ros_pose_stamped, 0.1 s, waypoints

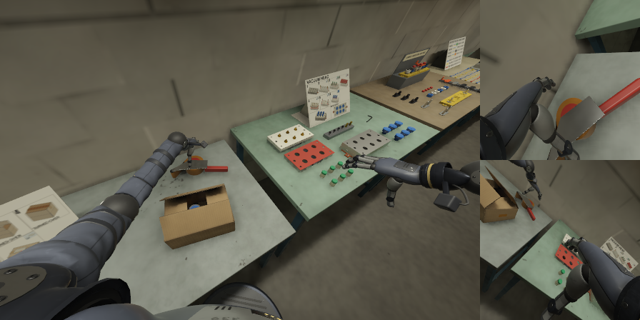R 480 -330 1082, 12 12 -99, 70 69 17, 96, tips 15 -31 112, 21 124 113, 4 124 113, -12 125 109, -29 120 89. L 693 352 894, 2 8 -100, -99 -11 -3, 96, tips 15 31 112, 21 -123 112, 4 -125 113, -12 -125 110, -29 -120 89. Base. Head 9 47. Camera 129 12 1512, 67 11 -73, 16 -99 0
right_pose: {position: {x: 0.4798, y: -0.3302, z: 1.0822}, orientation: {x: 0.383, y: 0.920, z: 0.079, w: 0.035}}
right_gripper: {position: 0.0960}
right_thumb: {thumb_x: 0.0151, thumb_y: -0.0306, thumb_z: 0.1116}
right_index: {index_x: 0.0208, index_y: 0.1242, index_z: 0.1125}
right_middle: {middle_x: 0.0037, middle_y: 0.1240, middle_z: 0.1130}
right_ring: {ring_x: -0.0123, ring_y: 0.1248, ring_z: 0.1095}
right_little: {little_x: -0.0291, little_y: 0.1204, little_z: 0.0889}
left_pose: {position: {x: 0.6933, y: 0.3517, z: 0.8944}, orientation: {x: -0.746, y: 0.665, z: 0.021, w: 0.036}}
left_gripper: {position: 0.0960}
left_thumb: {thumb_x: 0.0151, thumb_y: 0.0308, thumb_z: 0.1122}
left_index: {index_x: 0.0212, index_y: -0.1234, index_z: 0.1124}
left_middle: {middle_x: 0.0041, middle_y: -0.1246, middle_z: 0.1131}
left_ring: {ring_x: -0.0124, ring_y: -0.1247, ring_z: 0.1097}
left_little: {little_x: -0.0291, little_y: -0.1200, little_z: 0.0891}
base: {forward: 0.0000, left: 0.0000, turn_left: 0.000}
head: {pan: 0.158, tilt: 0.820}

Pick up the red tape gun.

right_pose: {position: {x: 0.4800, y: -0.3298, z: 1.0829}, orientation: {x: 0.383, y: 0.919, z: 0.081, w: 0.038}}
right_thumb: {thumb_x: 0.0144, thumb_y: -0.0315, thumb_z: 0.1124}
right_index: {index_x: 0.0209, index_y: 0.1245, index_z: 0.1120}
right_little: {little_x: -0.0294, little_y: 0.1208, little_z: 0.0885}
left_pose: {position: {x: 0.6910, y: 0.3574, z: 0.8371}, orientation: {x: -0.745, y: 0.667, z: 0.022, w: 0.030}}
left_thumb: {thumb_x: 0.0149, thumb_y: 0.0305, thumb_z: 0.1115}
left_index: {index_x: 0.0212, index_y: -0.1229, index_z: 0.1126}
left_middle: {middle_x: 0.0041, middle_y: -0.1247, middle_z: 0.1131}
left_ring: {ring_x: -0.0124, ring_y: -0.1247, ring_z: 0.1098}
left_little: {little_x: -0.0288, little_y: -0.1200, little_z: 0.0891}
base: {forward: 0.0005, left: 0.0000, turn_left: 0.000}
head: {pan: 0.149, tilt: 0.819}
